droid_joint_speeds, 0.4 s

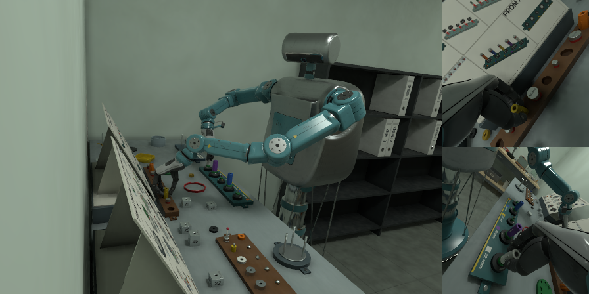R joints 39 76 -59 118 96 -48 -47, 344 -265 79, 0 0 -100, 26 97 0, 13, tips 15 29 124, 24 57 126, 6 58 125. L joints 57 -2 -50 50 21 -58 27, 625 13 45, 0 0 -100, -97 25 0, 14, tips 15 -28 124, 24 -55 126, 6 -58 125. Torso joints 401. Base. Camera 879 1018 514, -40 -88 -26, -91 39 10

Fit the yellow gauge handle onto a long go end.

[-0.03, -0.02, -0.02, -0.04, -0.01, 0.03, -0.03, 0.99, -0.002, 0.006, -0.002, 0.000, 0.000, 0.000, 0.000, 0.000, 0.000, 0.00, -0.01, 0.00, -0.01, 0.00, 0.00, 0.00, 1.00, 0.002, -0.025, -0.004, -0.003, 0.004, -0.004, 0.000, 0.012, -0.004, 0.000, 0.000, 0.000, 0.000]
